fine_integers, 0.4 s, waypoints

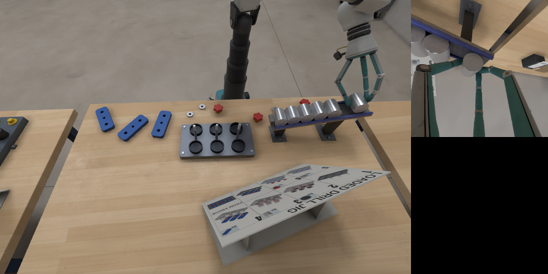R 708 168 197, 74 6 -67, 24 91 34, 26, tips 0 -52 199, 3 0 199, -4 0 199. Base. Camera 1007 -473 679, -53 12 -84, 26 96 -3
70827,16834,19665,4640,22736,2847,2641,0,-5213,19867,314,-21,19921,-352,-29,19862,0,0,0

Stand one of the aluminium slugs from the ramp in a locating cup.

70713,16090,22777,4642,22724,2837,5371,0,-2307,19483,-3368,-1944,17738,3211,-1862,17792,4,-15,0
